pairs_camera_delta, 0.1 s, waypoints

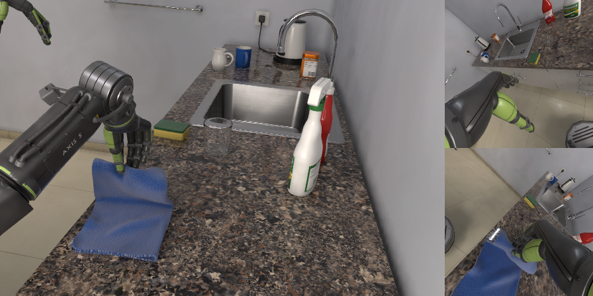R -202 32 777, -6 89 45, 4 -45 89, 1, tips 15 36 126, 22 53 126, 3 52 127, -12 47 122, -28 49 109. L -487 -258 933, -6 89 45, -81 21 -54, 96, tips 15 12 123, 21 -106 124, 4 -106 125, -13 -107 122, -28 -104 102. Camera 504, 6 -89 -45

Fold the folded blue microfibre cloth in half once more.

R: position x=-5 y=+56 z=-20 rotation rx=-0.5 ry=+0.3 rz=+0.2 grip=-1 thumb thumb_x=+6 thumb_y=+47 thumb_z=-26 index index_x=-4 index_y=-28 index_z=-14 middle middle_x=+2 middle_y=-14 middle_z=-8 little little_x=+0 little_y=+0 little_z=+0 | L: position x=+0 y=+0 z=+1 rotation rx=+0.0 ry=-0.1 rz=+0.1
